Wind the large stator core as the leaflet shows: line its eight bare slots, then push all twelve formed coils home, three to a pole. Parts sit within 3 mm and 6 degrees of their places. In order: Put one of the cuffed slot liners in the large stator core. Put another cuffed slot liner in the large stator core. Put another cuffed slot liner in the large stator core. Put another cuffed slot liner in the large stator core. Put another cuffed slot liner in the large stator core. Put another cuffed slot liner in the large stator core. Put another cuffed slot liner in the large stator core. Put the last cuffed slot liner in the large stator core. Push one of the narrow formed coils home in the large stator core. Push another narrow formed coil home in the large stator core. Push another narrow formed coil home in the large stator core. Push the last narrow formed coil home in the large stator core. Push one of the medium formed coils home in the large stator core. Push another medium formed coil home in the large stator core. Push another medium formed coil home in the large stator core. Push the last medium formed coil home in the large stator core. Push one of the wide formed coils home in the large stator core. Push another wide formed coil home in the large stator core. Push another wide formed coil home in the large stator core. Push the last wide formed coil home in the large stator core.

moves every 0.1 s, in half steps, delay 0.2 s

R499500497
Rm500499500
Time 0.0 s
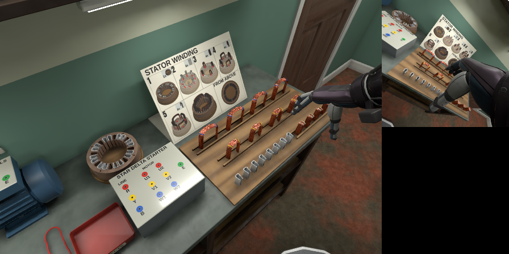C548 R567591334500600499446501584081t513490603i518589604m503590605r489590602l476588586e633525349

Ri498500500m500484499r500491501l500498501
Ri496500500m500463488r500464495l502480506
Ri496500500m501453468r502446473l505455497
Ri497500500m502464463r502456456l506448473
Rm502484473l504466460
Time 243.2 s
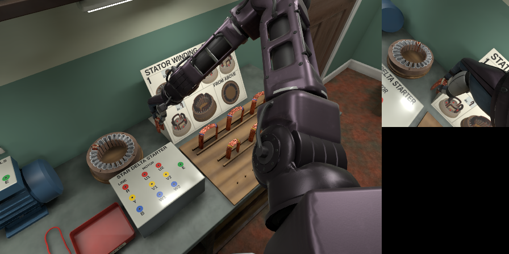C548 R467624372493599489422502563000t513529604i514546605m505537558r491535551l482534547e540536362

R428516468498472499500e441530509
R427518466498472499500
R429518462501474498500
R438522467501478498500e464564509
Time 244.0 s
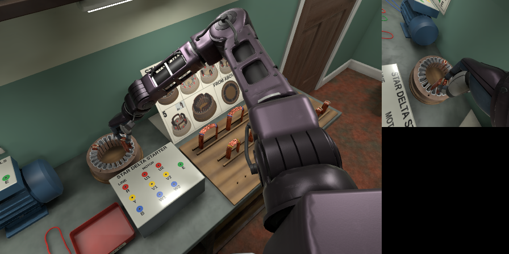C548 R441633360500599486405505532000t513529604i514546605m505537558r491535551l482534547e521554366

hold
R499500497499500502500
hold
hold
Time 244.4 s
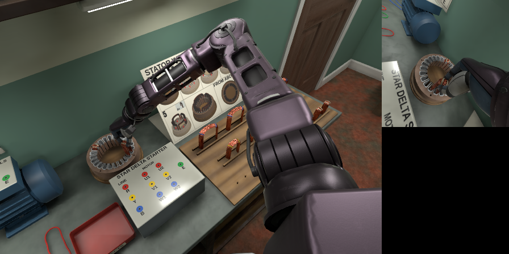C548 R441636360501599486405505532000t513529604i514546605m505537558r491535551l482534547e521559367

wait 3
R502498497
hold
R502498497
hold
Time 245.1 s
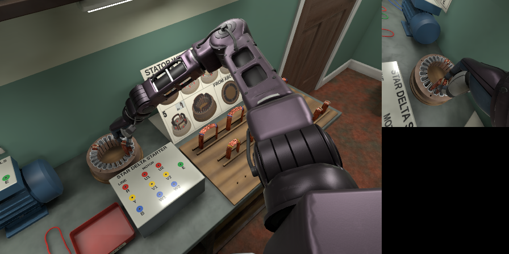C548 R441636360500599485405505531000t513529604i514546605m505537558r491535551l482534547e521559367

hold
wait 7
R499502497501498503500
R499504497500496504500
R498502499499496506500
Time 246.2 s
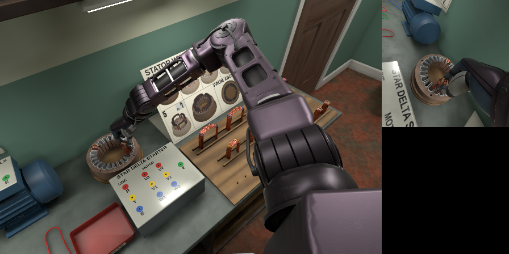C548 R441636360500599485405505531000t513529604i514546605m505537558r491535551l482534547e521559367

R500502500
R501502498501498503500
R501502498
hold
